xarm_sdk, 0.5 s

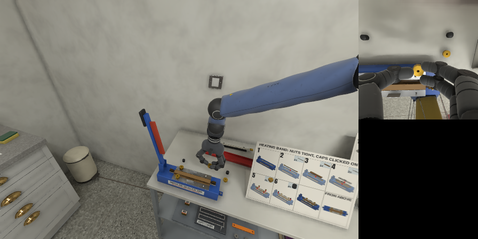R 726 -63 113, 0 0 -100, -27 -96 0, 12, tips 0 -20 159, 15 15 161, -15 14 160. Camera 146 10 767, 83 14 -54, 16 -99 0
arm.set_servo_cartesian([726.0, -62.9, 112.8, -179.9, -0.2, -15.9])
arm.set_gripper_position(68)
arm.move_thumb(0.0, -20.3, 158.7)
arm.move_index(15.2, 14.6, 160.6)
arm.move_middle(-15.2, 14.2, 160.2)

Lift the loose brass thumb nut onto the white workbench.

arm.set_servo_cartesian([745.9, -71.5, 97.4, -179.9, -0.5, -73.8])
arm.set_gripper_position(0)
arm.move_thumb(0.0, -12.6, 154.6)
arm.move_index(15.2, 8.5, 157.3)
arm.move_middle(-15.2, 7.6, 156.9)
